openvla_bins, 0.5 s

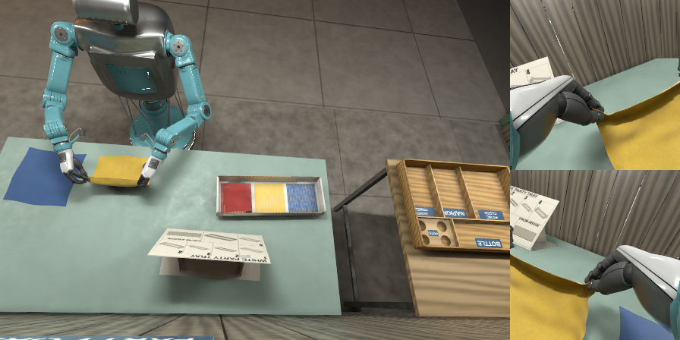R -710 37 1179, 36 65 66, 4 70 -71, 0, tips 14 42 125, 23 48 125, 4 51 126. L -489 52 1205, -57 59 57, -4 -71 70, 0, tips 13 -40 125, 21 -52 126, 4 -49 125. Base. Camera 2076, 13 -42 -90

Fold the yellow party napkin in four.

124 97 146 120 130 123 0 128 128 128 128 128 128 128 128 128 123 98 146 120 125 130 0 128 128 128 128 128 128 128 128 128 128 128 128
